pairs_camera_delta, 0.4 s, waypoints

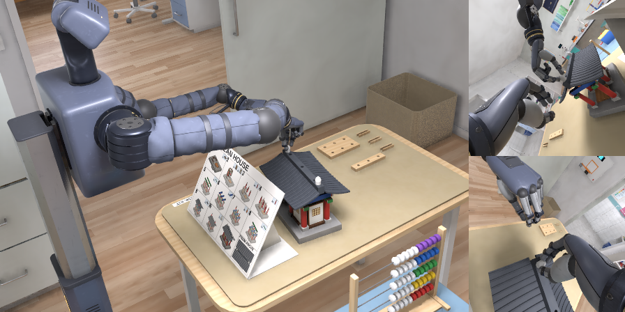R 180 -39 1886, 13 82 56, 44 -55 71, 11, tips 15 34 125, 24 60 126, 7 60 125, -10 40 66, -22 39 59. L 130 -97 1987, 68 69 25, -45 13 88, 16, tips 15 -31 125, 24 -62 125, 6 -62 125, -10 -41 66, -22 -39 60. Base. Camera 1263, -9 -83 -55

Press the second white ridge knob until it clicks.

R: position x=+1 y=+1 z=+1 grip=+15 thumb thumb_x=+0 thumb_y=-8 thumb_z=+0 index index_x=-1 index_y=+7 index_z=+0 middle middle_x=-1 middle_y=+7 middle_z=+1 ring ring_x=+0 ring_y=+0 ring_z=+0 little little_x=+0 little_y=+0 little_z=-1 | L: position x=+1 y=+0 z=+0 rotation rx=-0.1 ry=+0.0 rz=+0.1 grip=+1 thumb thumb_x=+0 thumb_y=+0 thumb_z=+0 index index_x=+0 index_y=+0 index_z=+0 middle middle_x=+0 middle_y=+0 middle_z=+0 ring ring_x=+0 ring_y=+0 ring_z=+0 little little_x=+0 little_y=+0 little_z=+0 | base forward=+0 left=+0 turn_left=+0.0
